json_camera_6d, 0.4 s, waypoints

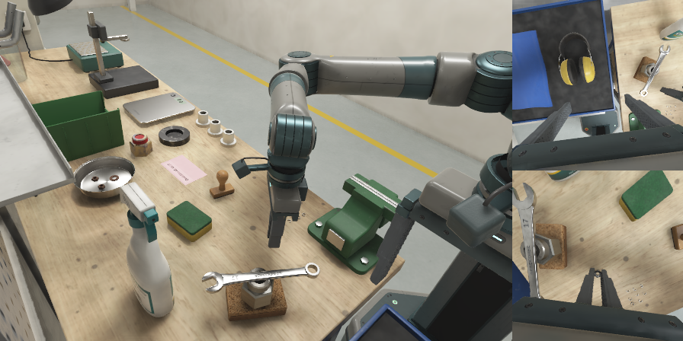R 38 146 715, -8 79 60, -5 -61 79, 15. L 203 165 379, -8 79 61, -64 -51 58, 128. Camera 597, 8 -79 -61
{"right": {"position": [0.038, 0.146, 0.715], "rotation": [-0.995, -0.035, -0.093, -0.053, -0.609, 0.791], "gripper": 0.015}, "left": {"position": [0.203, 0.165, 0.379], "rotation": [-0.763, 0.344, -0.548, -0.642, -0.505, 0.577], "gripper": 0.128}}

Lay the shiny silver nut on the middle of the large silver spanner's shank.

{"right": {"position": [0.009, 0.139, 0.618], "rotation": [-0.996, -0.054, -0.069, -0.022, -0.609, 0.793], "gripper": 0.000}, "left": {"position": [0.203, 0.166, 0.379], "rotation": [-0.762, 0.344, -0.548, -0.642, -0.506, 0.576], "gripper": 0.128}}
